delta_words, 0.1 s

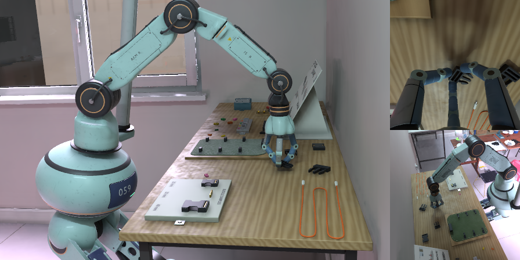R 241 455 1437, 0 100 0, 77 0 -64, 25, tips 0 -15 142, 22 7 145, -22 7 144. Base. Camera 482, -1 23 97, 100 5 0

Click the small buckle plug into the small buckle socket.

R left 1 up 4 close 15i486498495m514498495
